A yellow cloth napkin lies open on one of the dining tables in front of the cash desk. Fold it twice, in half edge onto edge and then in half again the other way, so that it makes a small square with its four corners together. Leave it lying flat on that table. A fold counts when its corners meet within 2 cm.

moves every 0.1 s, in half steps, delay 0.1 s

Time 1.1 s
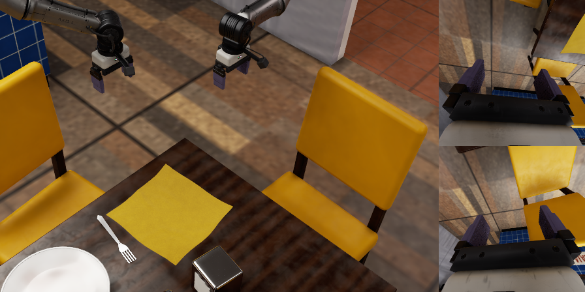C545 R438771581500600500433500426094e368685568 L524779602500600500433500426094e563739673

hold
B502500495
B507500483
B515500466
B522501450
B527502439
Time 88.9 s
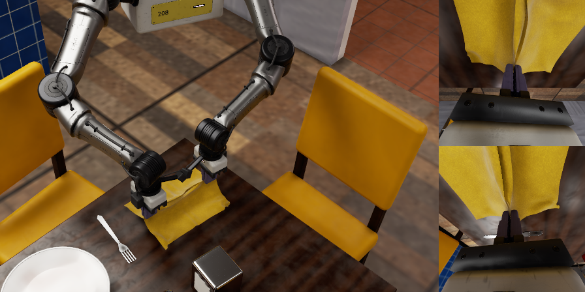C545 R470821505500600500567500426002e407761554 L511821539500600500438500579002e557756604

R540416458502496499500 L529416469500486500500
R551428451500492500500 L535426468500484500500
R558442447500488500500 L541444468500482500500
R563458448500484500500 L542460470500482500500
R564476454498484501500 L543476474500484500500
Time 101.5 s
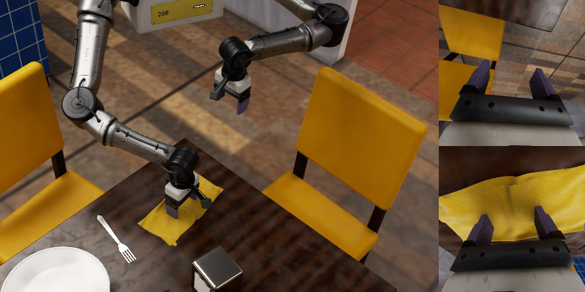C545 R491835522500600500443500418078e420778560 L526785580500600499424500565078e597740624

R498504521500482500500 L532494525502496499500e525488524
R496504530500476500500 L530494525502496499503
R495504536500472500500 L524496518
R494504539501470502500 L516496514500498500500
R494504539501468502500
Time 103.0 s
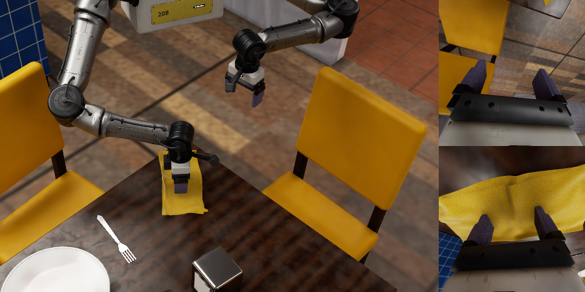C545 R489835548500600500517500401078e408778561 L533783587500600500422500562088e603738630

R494504539501468502500
R495504536500470500500
R497504534500474500500
R497504528500478500500
R498504521500482500500
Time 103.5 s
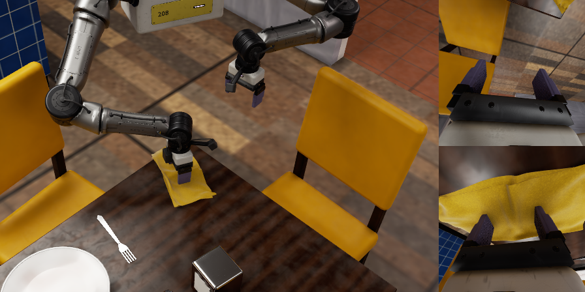C545 R487835557500600500542500409078e407778562 L534784587500600500422500562088e603738630

R498504515500488500500
R497504511500492500500
hold
R499502504
R499492502
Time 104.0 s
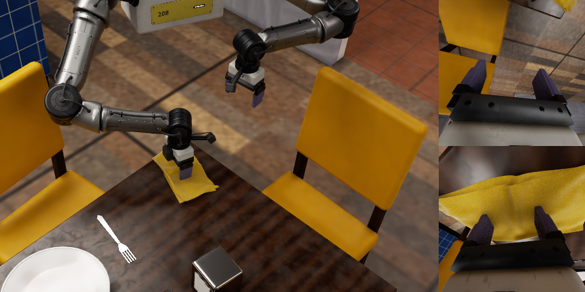C545 R487835559500600500549500413078e406778562 L534783587500600500422500562088e603738630

R499480502
R499462498
R498448501498500501492
R494446510488500495500
R488454524478500487484
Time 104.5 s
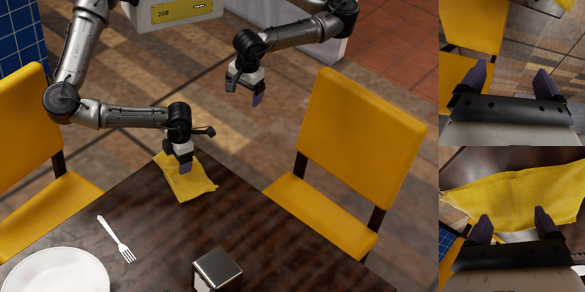C545 R487826560500600498549498413078e404774560 L534783587500600500422500562088e603738630

R479466537472500483500
R474476542470500481492
R477486539469500484500
R484494533471500485500
R493498519483500490500
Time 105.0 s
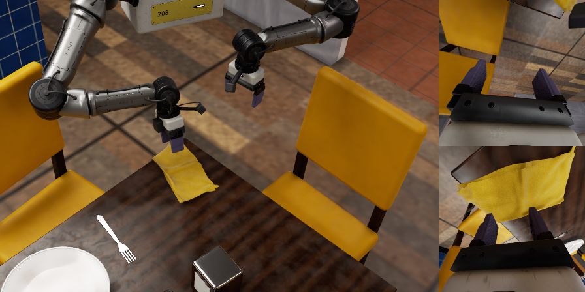C545 R481819569515595472547468418060e394775564 L533784587500600500422500562088e603738630

R496500507
hold
hold
R500500508493500496505
R496500518485500492513
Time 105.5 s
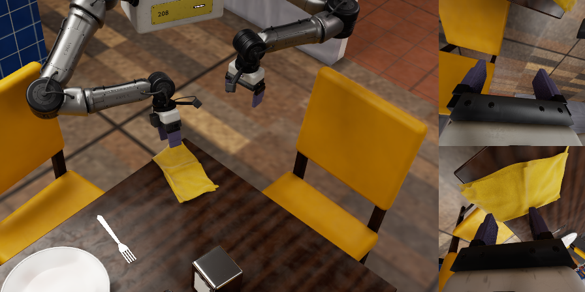C545 R481819571519592467545462420060e393775565 L534783587500600500422500562088e603738630

R493502527476500488500
R492500531471500483521
R493500535468498482500
R492500538468498482515e492528525
R492498538468500482500
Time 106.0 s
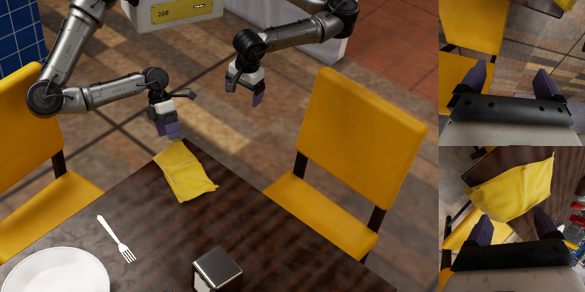C545 R479819579531578446539438432085e390782571 L533784587500600500422500562088e603738630

R492496533468500482504
R495498528474500486500
R495500520481500491500
R498500509490500494500
hold
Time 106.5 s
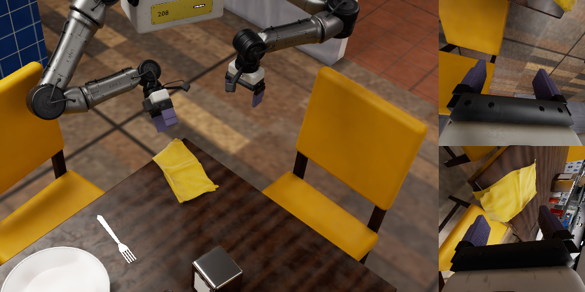C545 R477819586540560430530420448092e388788577 L534784587500600500422500562088e603738630

hold
R500500500
hold
Re512486482
Re524474467
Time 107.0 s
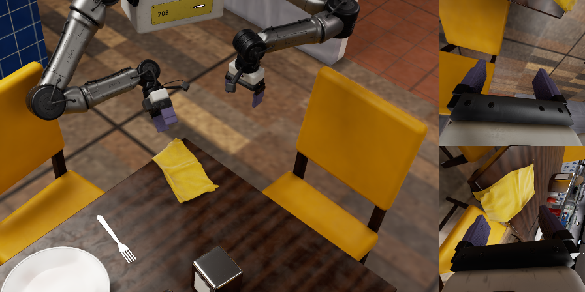C545 R477819587540559430529419449092e389788575 L533784587500600500422500562088e603738630

Re529468461
Re531468463
Re534468464
Re529472469
hold
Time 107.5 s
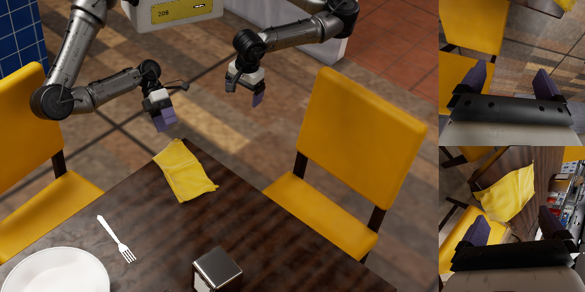C545 R477819586540559430529419449092e397779566 L534784587500600500422500562088e603738630

hold
hold
R495510505488500493500
R492520510475502486500e491538527
R492530515471502483500e482550542
